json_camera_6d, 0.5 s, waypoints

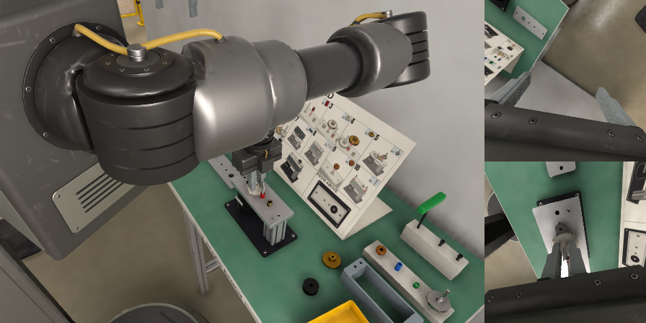R 35 54 827, 0 73 68, 85 -37 39, 14. L -178 -412 883, 0 73 68, -83 -37 41, 110. Base. Camera 1554, 0 -73 -68
{"right": {"position": [0.035, 0.054, 0.827], "rotation": [-0.534, -0.578, 0.618, 0.846, -0.367, 0.387], "gripper": 0.014}, "left": {"position": [-0.178, -0.412, 0.883], "rotation": [-0.553, 0.568, -0.610, -0.833, -0.375, 0.406], "gripper": 0.110}, "base": [0.000, 0.000, 0.000]}

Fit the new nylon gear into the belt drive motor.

{"right": {"position": [0.035, 0.054, 0.827], "rotation": [-0.533, -0.578, 0.618, 0.846, -0.367, 0.387], "gripper": 0.028}, "left": {"position": [-0.178, -0.412, 0.883], "rotation": [-0.553, 0.568, -0.610, -0.833, -0.375, 0.406], "gripper": 0.110}, "base": [0.000, 0.000, 0.000]}
